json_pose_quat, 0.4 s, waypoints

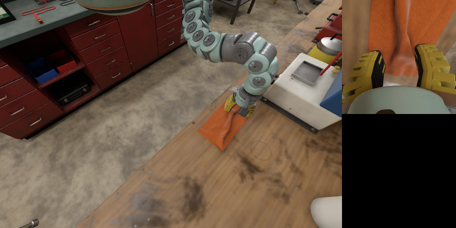R 455 -315 52, -1 1 -100, -95 31 1, 44. Camera 202 -629 522, -1 52 -85, 100 2 0
{"arm": {"position": [0.455, -0.315, 0.052], "rotation": [0.001, -0.587, 0.810, 0.007], "gripper": 0.044}}

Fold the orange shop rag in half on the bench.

{"arm": {"position": [0.428, -0.351, 0.035], "rotation": [-0.002, -0.630, 0.777, 0.003], "gripper": 0.043}}
